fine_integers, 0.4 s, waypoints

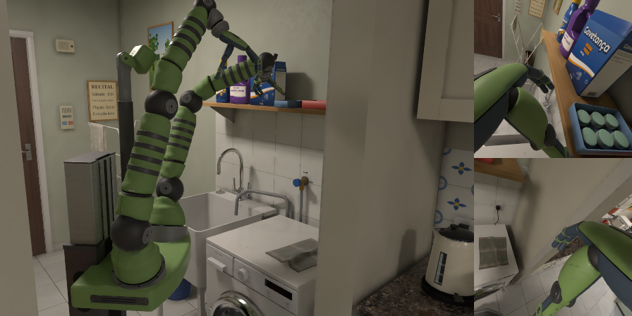R 360 37 786, 0 0 -100, 100 0 0, 118, tips 15 -28 141, 23 110 144, 6 110 144. L 497 567 721, 49 58 -65, 78 -63 3, 118, tips 16 27 141, 23 -110 144, 6 -110 144. Camera 456 -1260 750, -7 98 -19, 100 7 1
35990,3656,78594,22206,22219,-35,11810,1507,-2774,14082,2316,11015,14384,617,11043,14375,49699,56684,72115,-23236,-11311,-10925,11810,1563,2739,14079,2305,-10998,14409,601,-11000,14402

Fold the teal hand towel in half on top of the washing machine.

37010,4165,76026,21803,22611,-70,10457,1510,-1783,14299,2314,9877,14384,617,9909,14373,49819,55774,69559,-23918,-10441,-10658,9965,1460,1245,14508,2304,-9909,14410,601,-9920,14401
